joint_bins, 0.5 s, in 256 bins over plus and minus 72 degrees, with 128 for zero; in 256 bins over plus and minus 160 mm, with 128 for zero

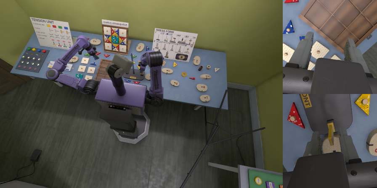R joints 149 -9 19 116 23 -33 -71, 429 -71 118, 1 18 -98, 100 -4 1, 34. L joints 164 84 27 116 -41 -102 1, 441 356 242, 13 -22 -97, -86 -52 0, 58. Torso joints 747. Base. Camera -281 -205 1331, 35 7 -93, 18 -98 -1

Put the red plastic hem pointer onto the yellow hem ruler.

135 131 128 128 129 119 133 93 128 128 128 128 128 128 128 158 128 128 128 128
